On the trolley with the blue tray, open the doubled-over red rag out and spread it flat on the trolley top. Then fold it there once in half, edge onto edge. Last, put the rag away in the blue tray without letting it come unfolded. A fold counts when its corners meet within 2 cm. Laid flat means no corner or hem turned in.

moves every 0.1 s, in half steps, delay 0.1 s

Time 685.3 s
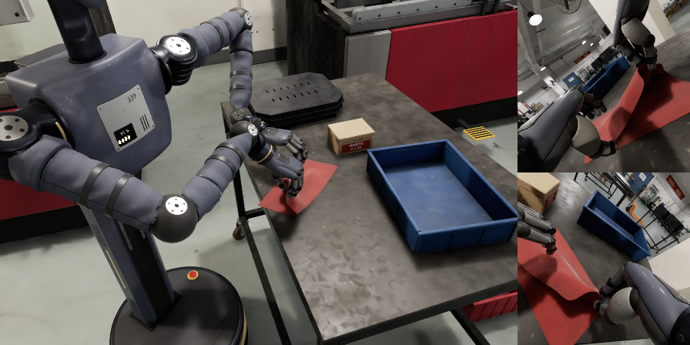C538 R512671452506600499599494491000t517531623i519547624m504544625r488547622l473549609e451625381 L514680492542587475425549545055t515489625i521418625m504418625r487417622l473415609e476589567

R520462503499504487500 L511504528501504503500
R520462503499504487500 L509506527503504503500
R518462503499504487500 L504506517
R518462503499504487500
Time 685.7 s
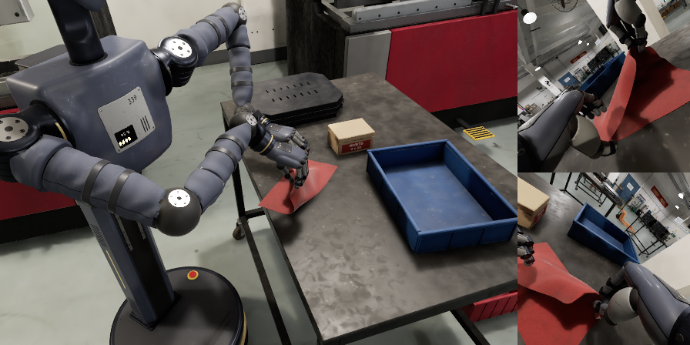C538 R516663453516599498598484488000t517532623i519547624m504544625r488547622l473549609e453621382 L516681497540588475425547547055t515489625i521418625m504418625r487417622l473415609e472586569

R520462503499504487500
R518464503499504487500
R510478502e506484502
Re504486500
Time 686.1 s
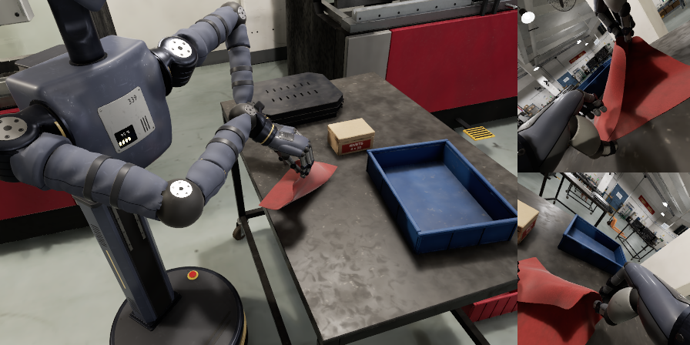C538 R521655454525597496596474486000t517532623i519547624m504544625r488547622l473549609e454618383 L516681498540588475425547547055t515489625i521418625m504418625r487417622l473415609e472586569

R500500500
hold
hold
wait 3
R500484504
